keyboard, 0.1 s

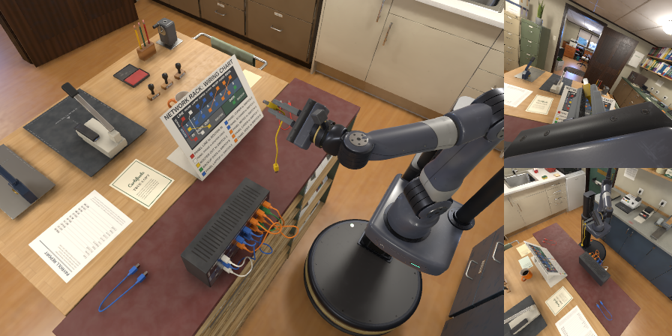R 63 621 624, -78 4 63, 47 -63 62, 13. Base. Camera 2005, 0 82 58, 100 0 0

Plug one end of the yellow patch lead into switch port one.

> a2 f1 s2 x13 B 28 2 0.0
